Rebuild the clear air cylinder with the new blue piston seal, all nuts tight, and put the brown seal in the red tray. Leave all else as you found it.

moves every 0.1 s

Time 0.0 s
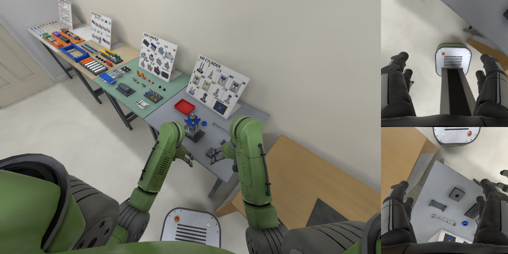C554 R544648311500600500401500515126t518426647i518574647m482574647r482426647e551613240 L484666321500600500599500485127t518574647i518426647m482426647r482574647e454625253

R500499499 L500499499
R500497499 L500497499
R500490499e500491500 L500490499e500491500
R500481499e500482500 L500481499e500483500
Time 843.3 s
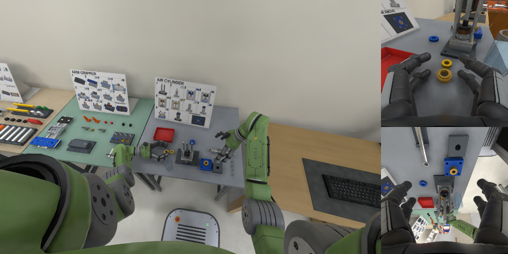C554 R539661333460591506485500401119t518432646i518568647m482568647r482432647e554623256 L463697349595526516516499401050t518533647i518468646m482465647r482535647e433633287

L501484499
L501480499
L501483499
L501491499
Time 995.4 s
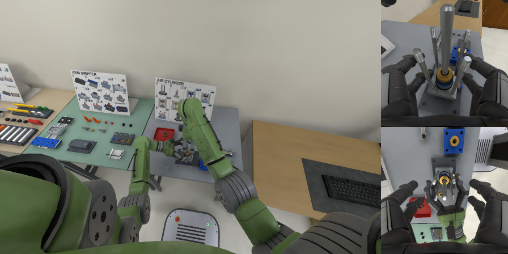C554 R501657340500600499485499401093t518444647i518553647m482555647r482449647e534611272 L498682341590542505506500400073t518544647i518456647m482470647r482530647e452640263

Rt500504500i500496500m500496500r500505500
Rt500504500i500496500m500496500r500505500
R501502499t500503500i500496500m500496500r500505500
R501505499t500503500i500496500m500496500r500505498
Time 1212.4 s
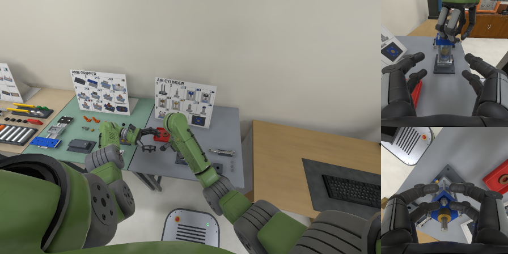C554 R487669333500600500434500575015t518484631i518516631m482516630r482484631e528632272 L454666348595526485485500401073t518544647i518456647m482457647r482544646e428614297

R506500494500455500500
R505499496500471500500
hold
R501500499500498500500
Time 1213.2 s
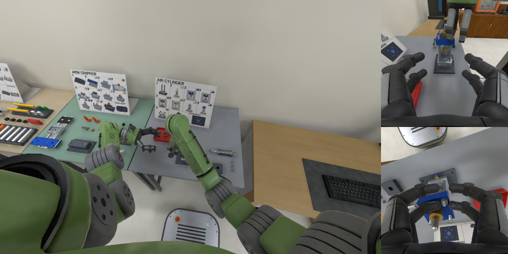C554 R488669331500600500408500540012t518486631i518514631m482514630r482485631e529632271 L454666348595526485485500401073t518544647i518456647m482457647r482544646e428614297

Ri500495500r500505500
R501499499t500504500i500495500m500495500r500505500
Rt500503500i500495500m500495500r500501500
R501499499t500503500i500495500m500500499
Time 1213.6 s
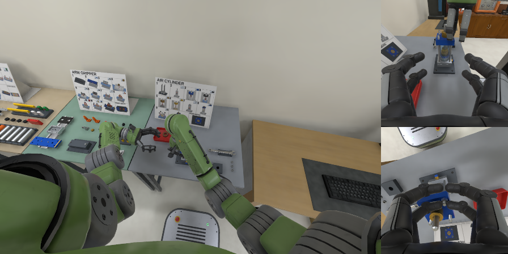C554 R488669332500600500408500540001t518492631i518508631m482511632r482488632e529632271 L454666348595526485485500401073t518544647i518456647m482457647r482544646e428614297

Rt500504500i500495500m500500499r500500499
Rt500504500
Rt500504496i500493495m500490495r500509495
Rt500510491i500482486m500480488r500520488
Rt500516484i500474475m500471477r500529477
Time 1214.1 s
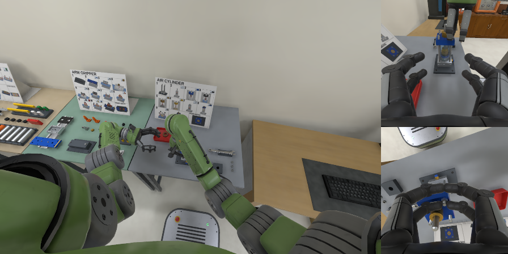C554 R488669332500600500408500540000t518494630i518505630m482511631r482488631e529632271 L454666348595526485485500401073t518544647i518456647m482457647r482544646e428614297

Rt500518485i500472475m500469474r500531474
R501499499500503500500m500468473
R498499500500520500500
R496499502500537500500m500468473
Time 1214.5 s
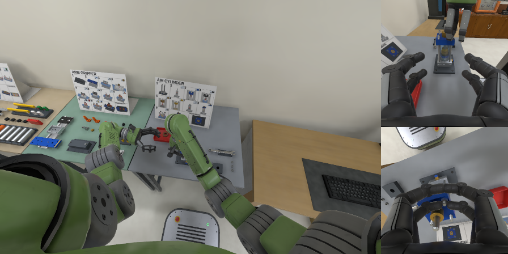C554 R488669332500600500413500550000t518495628i518505629m482511631r482488631e529632271 L454666348595526485485500401073t518544647i518456647m482457647r482544646e428614297

R496499504500546500500
R496499505500549500500
R497499505501549500500
R498499506501545500500
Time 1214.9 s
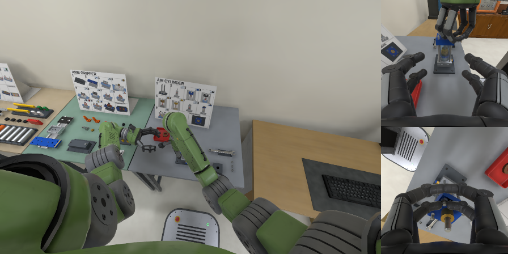C554 R486669334500600500456501590000t518495628i518505629m482511631r482488631e527632274 L454666348595526485485500401073t518544647i518456647m482457647r482544646e428614297

R499499503500529501500
R500499501500512501500r500532473
Ri500474477
hold
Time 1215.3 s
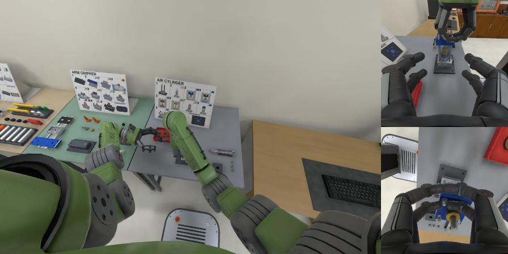C554 R486669335500600500490500599000t518495628i518505629m482511631r482487631e526631275 L453666348595526485485500401073t518544647i518456647m482457647r482544646e428614297

Rt500516486m500469473
Rt500511491i500481485m500476481r500525481
Rt500499498i500497496m500491493r500510493
Rt500491502i500509501m500503499r500499499
R500499499t500490502i500511502m500505499r500497499
Rm500506500r500496500
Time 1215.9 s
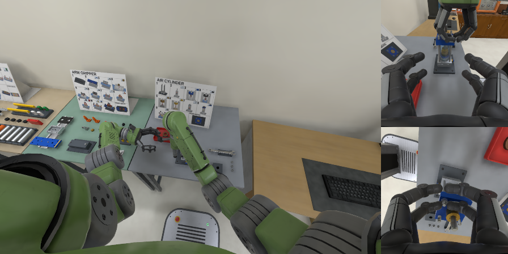C554 R486669335500600500489500599006t519488630i518510629m482512630r482487630e526631274 L453666348595526485485500401073t518544647i518456647m482457647r482544646e428614297

Rm500504501
Rr500499500
R502499498500496500500
R503499496500480500500
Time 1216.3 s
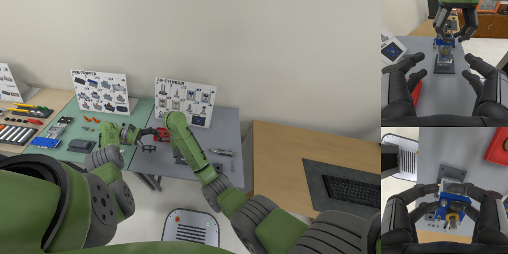C554 R486669335500600500487500599015t519484630i518515630m482516631r482484630e527631274 L454666348595526485485500401073t518544647i518456647m482457647r482544646e428614297

R503499493500463500500m500499500
R504500491500454500500
R505500492500452500500
R506500493500451500500
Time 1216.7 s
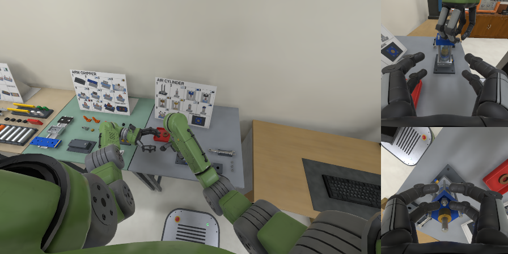C554 R487669333500600500434500575015t519484630i518515630m482515631r482484630e528632272 L454666348595526485485500401073t518544647i518456647m482457647r482544646e428614297

R506499495500454500500
R505499497500471500500
R503499498500489500500
hold
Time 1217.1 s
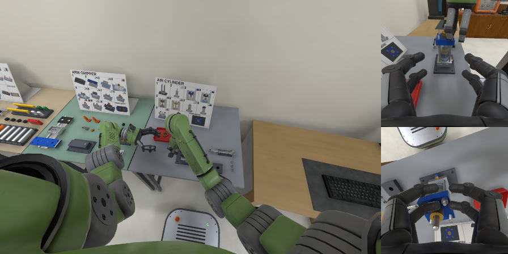C554 R489669332500600500408500540015t519484630i518515630m482515631r482484630e529632271 L454666348595526485485500401073t518544647i518456647m482457647r482544646e428614297

hold
Rt500503500i500497500m500497500r500503500
Rt500505500i500495500m500495500r500505500
Rm500495500
Rt500504500i500495500m500495500r500505500
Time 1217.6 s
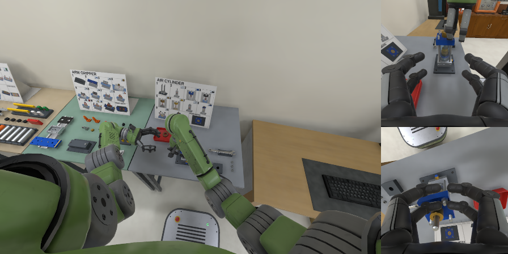C554 R489669332500600500409500540008t519488630i518512630m482512631r482487630e529632271 L454666348595526485485500401073t518544647i518456647m482457647r482544646e428614297

Rt500503500i500495500m500500499r500505500
Rt500503500i500495500m500500499r500500499
Rt500504500i500495500r500500499
Rt500504500
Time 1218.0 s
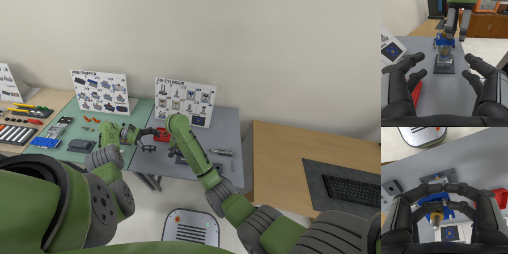C554 R489669332500600500409500540000t519492630i518506631m482512631r482489631e529632271 L454666348595526485485500401073t518544647i518456647m482457647r482544646e428614297

R500499499t500504500
Rt500503497i500492495m500492496r500508496
Rt500510491i500482486m500482488r500519488
Rt500517485i500473476m500473479r500528478
R500499499500503500500t500518484i500472474m500470475r500531474
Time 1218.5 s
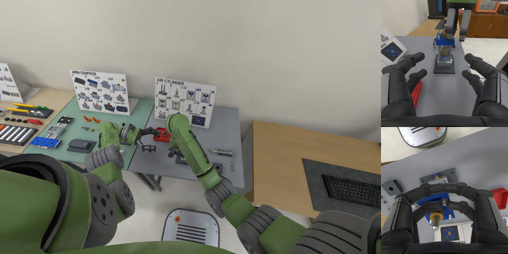C554 R488669332500600500409500541000t519494630i518505630m482512630r482488631e529632271 L453666348595526485485500401073t518544647i518456647m482457647r482544646e428614297

R498499500500519500500i500472474
R496499502500537500500i500473475
R495499503501546500500
R495499505501548500500t499517486
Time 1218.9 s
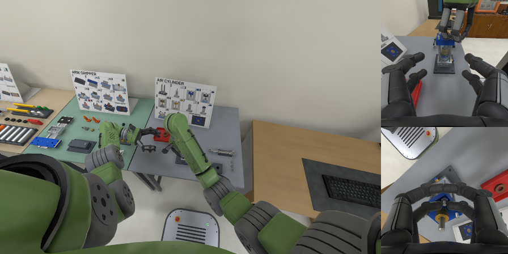C554 R487669332500600500428500569000t519495629i518504629m482512630r482488631e527632272 L453666348595526485485500401073t518544647i518456647m482457647r482544646e428614297

R496499506500549500500
R498499505500545500500t500517486
R499499503500529500500
hold
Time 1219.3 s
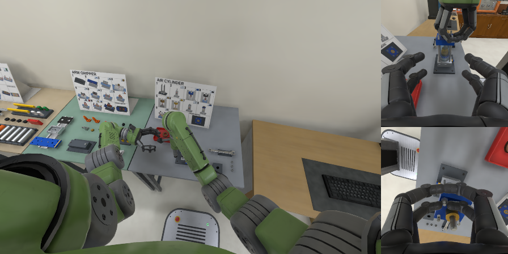C554 R486669335500600500487500599000t518494629i518504629m482511630r482488631e526631274 L453666348595526485485500401073t518544647i518456647m482457647r482544646e428614297

R500499500501502501500
hold
R500499499
R500499499500499500500i500473476
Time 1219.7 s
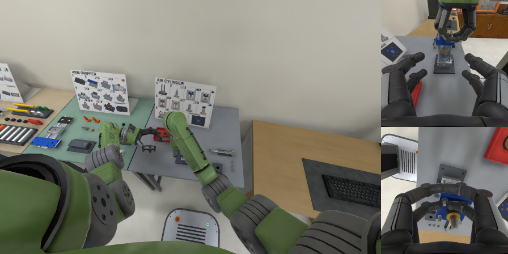C554 R486669335500600500490500599000t519494629i518504629m482512630r482488631e526632274 L453666348595526485485500401073t518544647i518456647m482457647r482544646e427614297

Rt500511491i500481484m500477483r500525482
Rt500500498i500497496m500491494r500510494
Rt500491501i500510501m500503499r500498499
Rt500491502i500512502m500504500r500496500
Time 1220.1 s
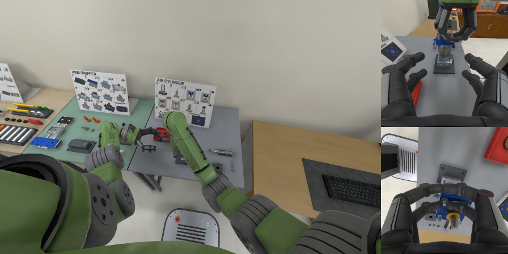C554 R486669335500600500490500599000t519492629i518505628m482512630r482488631e526632274 L453666348595526485485500401073t518544647i518456647m482457647r482544646e428614297

Rm500505500
hold
Rm500501500r500499500
R501499498500496500500
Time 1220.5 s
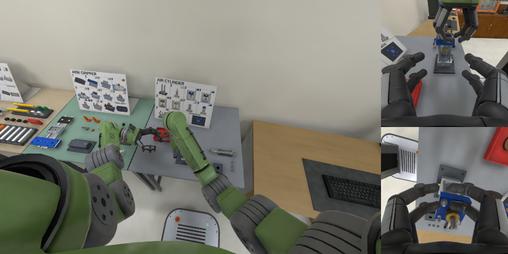C554 R486669335500600500489500599015t519485631i518515631m482516630r482484631e527632274 L454666348595526485485500401073t518544647i518456647m482457647r482544646e428614297

R502499496500480500500
R503499493500463500500
R504499492500454500500
R505499492500452500500
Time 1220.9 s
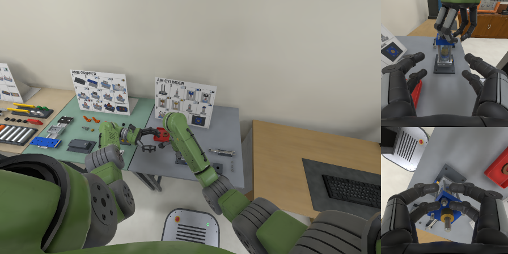C554 R486669333500600500448500585015t519484631i518515631m482516630r482484631e527632273 L454666348595526485485500401073t518544647i518456647m482457647r482544646e428614297

R506500493500451500500
R507500495500454500500
R505499497500471500500
R503499498500489500500
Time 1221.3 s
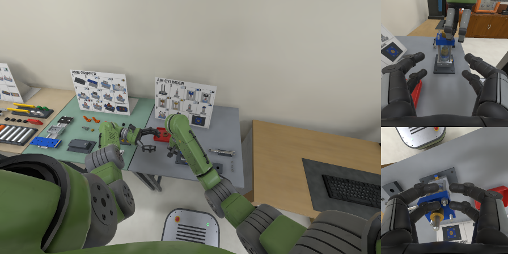C554 R488669332500600500409500542015t519484631i518515631m482516630r482484631e529632271 L454666348595526485485500401073t518544647i518456647m482457647r482544646e428614297

hold
Re499495501
hold
R501499498500500500500
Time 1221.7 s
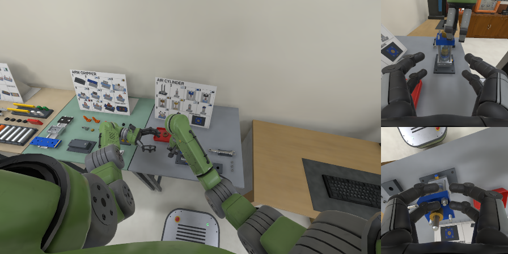C554 R489669331500600500408500540015t519484631i518515631m482516630r482484631e529631270 L454666348595526485485500401073t518544647i518456647m482457647r482544646e428614297

hold
hold
Rt499504500i500497500m500498500r500503500
Rt499506500i500495500m500496500r500505500
Ri500495500m500496501
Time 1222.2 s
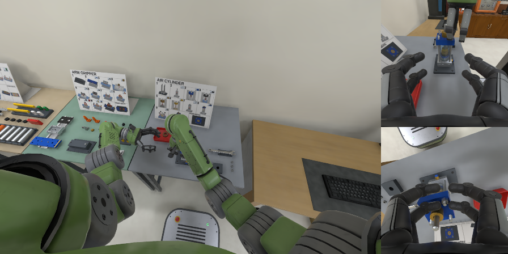C554 R489669331500600500408500540010t518488631i518513631m482514630r482486631e529631270 L454666348595526485485500401073t518544647i518456647m482457647r482544646e428614297

Rt500504500i500495500m500496501r500505500
Rt500503500i500495500m500495500r500505500
R500500499t500503500i500495500m500499500r500500499
R500500499t500504500i500495500r500500499
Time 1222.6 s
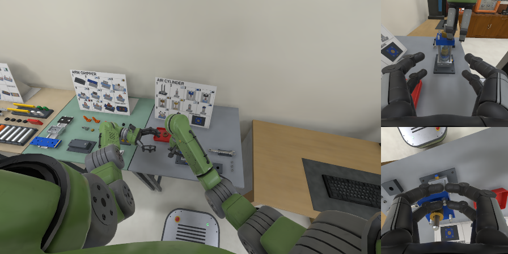C554 R488668331500600500408500540000t518492631i518508631m482512632r482489632e529631271 L454666348595526485485500401073t518544647i518456647m482457647r482544646e428614297

Rt500499499i500499499m500497498r500503498
R501499499t500504496i500492494m500490494r500511494
Rt500511491i500482486m500479486r500522486
Rt500518485i500474477m500470475r500531475
Rt500518486i500474477m500469473r500532473
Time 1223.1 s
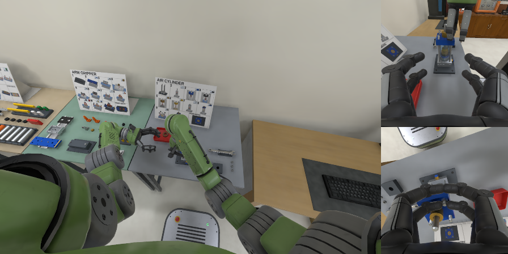C554 R488669331500600500408500540000t518494629i518504629m482512631r482488631e529631270 L454666348595526485485500401073t518544647i518456647m482457647r482544646e428614297

R500499499500503500500i500474477
R498499501500519500500t501517486
R496499502500537500500m500468473
R495499504500547500500
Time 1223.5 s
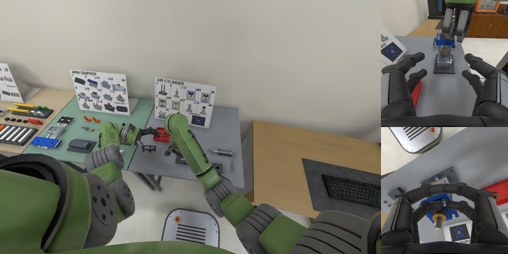C554 R487669332500600500422500562000t519495628i518504629m482512631r482488631e528631272 L453666348595526485485500401073t518544647i518456647m482457647r482544646e428614297

R496499505500549500500
R497499506501548500500
R498499506501545500500
R499499503500529501500r500533472
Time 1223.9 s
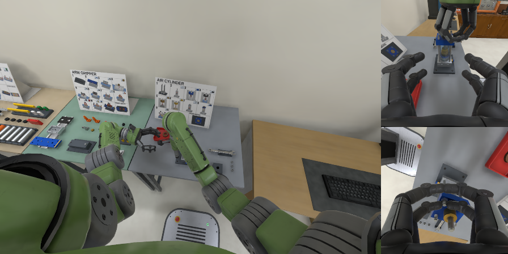C554 R486669335500600500479500598000t519495628i518504629m482511631r482488631e526631274 L453666348595526485485500401073t518544647i518456647m482457647r482544646e428614297

R500499501500512501500
hold
hold
Rm500469473r500532473
Rt499511491i500481485m500475480r500526480
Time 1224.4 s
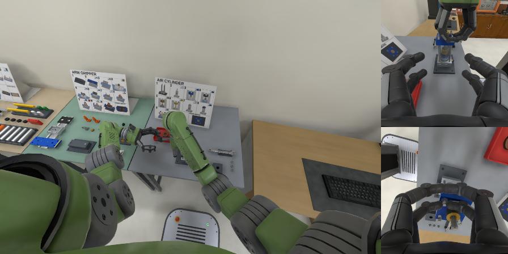C554 R486669335500600500490500599000t519495628i518504629m482511631r482488631e526631274 L453666348595526485485500401073t518544647i518456647m482457647r482544646e428614297

Rt500499498i500497496m500491492r500511492
Rt500491502i500510502m500503499r500498499
Rt500491502i500511502m500505499r500496499
Ri500510503m500505500
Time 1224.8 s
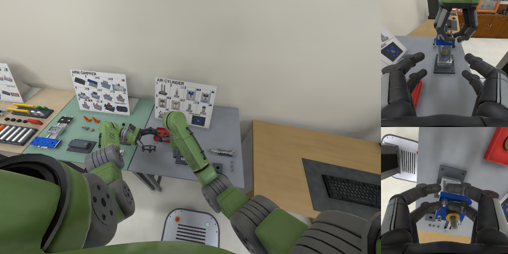C554 R486669335500600500490500599010t519486630i518512630m482514630r482486630e526631274 L453666348595526485485500401073t518544647i518456647m482457647r482544646e428614297

hold
Rm500501500
R502499498500496500500
R502499496500480500500
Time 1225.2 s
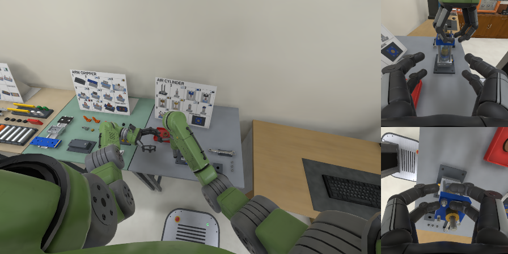C554 R486669335500600500485500599014t518485630i518515631m482516631r482484631e526631274 L454666348595526485485500401073t518544647i518456647m482457647r482544646e428614297

R503500493500463500500
R504500492500454500500
R505499492500452500500
R506499493500451500500
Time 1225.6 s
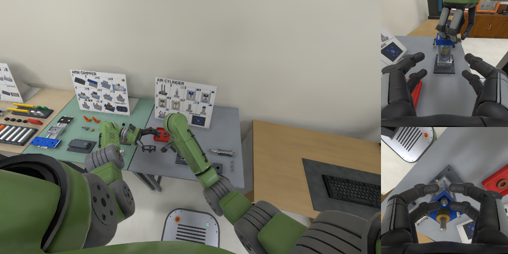C554 R487669332500600500428500569014t518485630i518515631m482516631r482484631e528632272 L454666348595526485485500401073t518544647i518456647m482457647r482544646e428614297

R506500495500454500500
R505500497500470500500
hold
hold
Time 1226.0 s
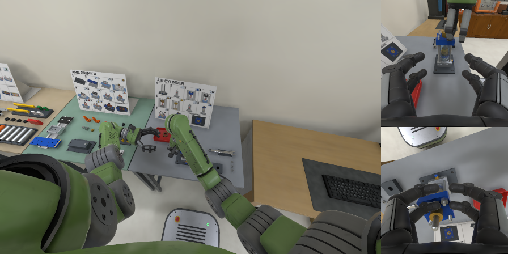C554 R488669332500600500408500540014t518485630i518515631m482516631r482484631e529632271 L454666348595526485485500401073t518544647i518456647m482457647r482544646e428614297

hold
Rt500503500i500497500m500497500r500503500
R501499498t500505500i500495500m500495500r500505500
Rt500505500i500495500m500495500
Rt500504500i500495500m500495500r500505500
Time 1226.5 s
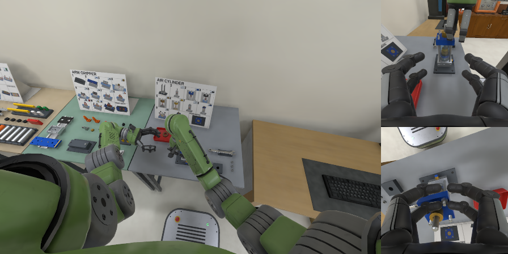C554 R488669331500600500408500540006t518489630i518511631m482512631r482488631e529632271 L454666348595526485485500401073t518544647i518456647m482457647r482544646e428614297

Rt500503500i500495500m500495500r500505500
Rt500503500i500495500m500500499r500500499
Rt500503500i500495500m500500499r500500499
Rt500504500
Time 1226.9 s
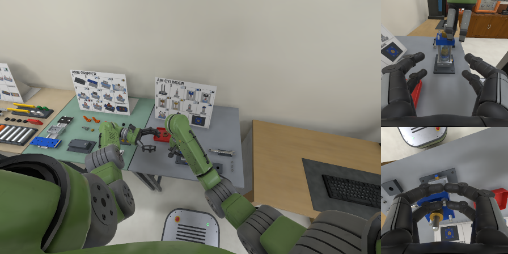C554 R488669332500600500408500540000t518492631i518506631m482512631r482488631e529632271 L454666348595526485485500401073t518544647i518456647m482457647r482544646e428614297

Rt500501499i500496498m500495498r500505498
Rt500507494i500487490m500485492r500515492
Rt500514488i500477480m500475482r500525482
Rt500519484i500472473m500469473r500531473
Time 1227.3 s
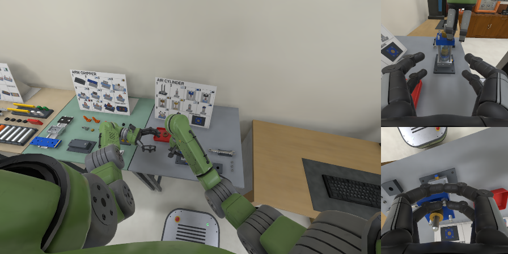C554 R488669332500600500408500540000t518494630i518505630m482512631r482488631e529632271 L454666348595526485485500401073t518544647i518456647m482457647r482544646e428614297

R500499499500503500500i500472474
R498499500500519500500
R496499502500537500500t500517486i500473476
R495499504500547500500
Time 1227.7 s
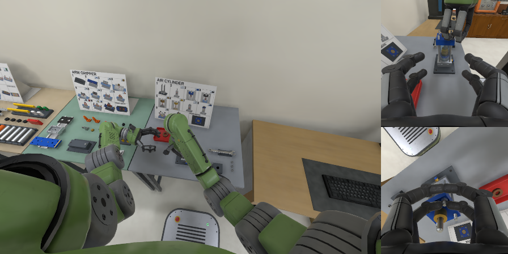C554 R487669332500600500428500569000t518495629i518504629m482511631r482488631e528632272 L454666348595526485485500401073t518544647i518456647m482457647r482544646e428614297

R496499505501548500500
R497498505501548500500
R498498506501546500500m500469474
R499498504500529501500
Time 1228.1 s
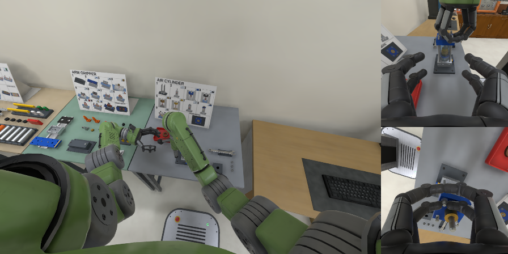C554 R486669335500600500479500598000t518495629i518504629m482511631r482488631e526631274 L453666348595526485485500401073t518544647i518456647m482457647r482544646e428614297

R500498501500511501500
Rr500532473
R500498499501500500500m500469473
hold
